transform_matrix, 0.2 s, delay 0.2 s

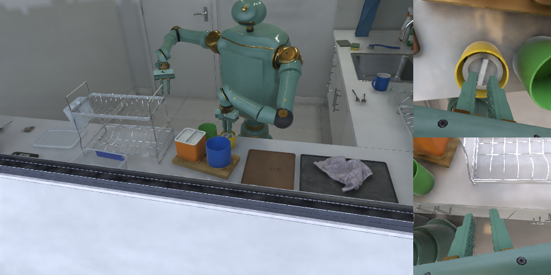R 406 -312 215, 41 41 -81, 71 -70 0, 22. L 347 90 94, 0 0 -100, 18 -98 0, 16. Base. Camera 1330 998 994, -55 -60 -57, -70 71 -7
right matrix: 0.572 0.712 0.406 0.406 0.579 -0.702 0.415 -0.312 0.581 -0.002 -0.814 0.215; gripper: 0.022
left matrix: 0.984 0.178 -0.004 0.347 0.178 -0.984 -0.005 0.090 -0.005 0.004 -1.000 0.094; gripper: 0.016
base: 0.000 0.000 0.000

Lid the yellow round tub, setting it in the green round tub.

left matrix: 0.994 0.114 0.001 0.347 0.114 -0.994 -0.003 0.118 0.001 0.003 -1.000 0.127; gripper: 0.017
